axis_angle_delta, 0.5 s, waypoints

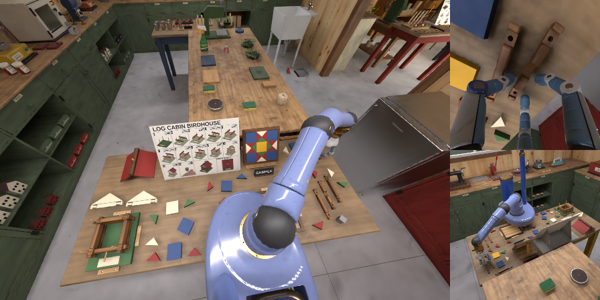R 440 -490 27, 0 0 -100, 1 -100 0, 40, tips 0 -29 147, 24 14 146, -25 14 147. Base. Head -8 55. Camera 11 141 768, 57 -8 -82, -14 -99 0

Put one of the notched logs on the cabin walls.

position: 0.0 0.0 -0.9; rotation: -0.85 -0.53 0.06 0.1; gripper: 3.2; thumb: 0.0 0.7 0.0; index: -0.4 -0.2 0.1; middle: 0.5 -0.3 0.0
base: 0.0 0.0 0.0
head: -0.1 -0.1
